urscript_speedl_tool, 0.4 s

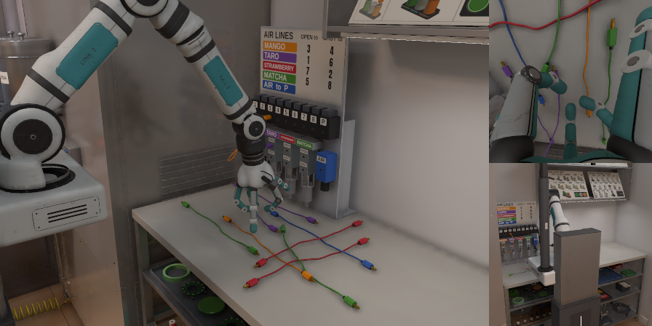R 42 514 1119, 12 99 10, -88 6 47, 28, tips 0 -22 133, 113 -37 129, 13 18 133, -13 18 133, -113 -37 129. Base. Camera 594, 0 32 95, 100 0 0

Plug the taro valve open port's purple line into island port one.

speedl(in_tool([-0.023, -0.031, 0.020, -0.17, 0.19, -1.16]), a=5)
rq_move(210)
set_thumb([0.000, 0.000, 0.000])
set_index([0.000, 0.000, 0.000])
set_middle([0.000, 0.000, 0.000])
set_ring([0.000, 0.000, 0.000])
set_little([0.000, 0.000, 0.000])
set_base([0.000, 0.000, 0.000])
